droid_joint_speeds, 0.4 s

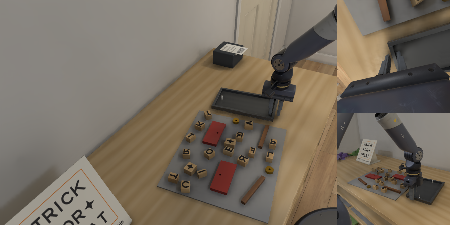R joints 2 48 93 0 39 67, 497 -16 821, 0 0 -100, 94 35 0, 20. Torso joints 505. Camera 138 851 1553, 58 -52 -63, -71 -70 -7

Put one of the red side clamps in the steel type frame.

[-0.11, -0.19, -0.07, 0.00, 0.26, 0.11, 0.77, 0.000]
